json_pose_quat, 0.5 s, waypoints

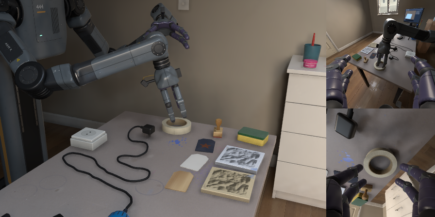R 737 -45 813, 25 14 -96, -50 87 0, 94, tips 22 -54 176, 22 59 176, -22 49 176, -22 -49 176. L 608 156 1029, 45 -80 -39, -88 -46 -8, 151, tips 22 88 176, 22 -88 176, -22 -88 176, -22 88 176. Camera 1164 -1153 1252, -37 86 -34, 92 40 1
{"right": {"position": [0.737, -0.045, 0.813], "rotation": [0.140, -0.255, 0.956, 0.036], "gripper": 0.094, "thumb": [0.022, -0.054, 0.176], "index": [0.022, 0.059, 0.176], "middle": [-0.022, 0.049, 0.176], "ring": [-0.022, -0.049, 0.176]}, "left": {"position": [0.608, 0.156, 1.029], "rotation": [0.256, 0.701, -0.452, 0.489], "gripper": 0.151, "thumb": [0.022, 0.088, 0.176], "index": [0.022, -0.088, 0.176], "middle": [-0.022, -0.088, 0.176], "ring": [-0.022, 0.088, 0.176]}}

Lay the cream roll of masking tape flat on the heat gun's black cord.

{"right": {"gripper": 0.086, "thumb": [0.022, -0.045, 0.176], "middle": [-0.022, 0.040, 0.176], "ring": [-0.022, -0.040, 0.176]}}
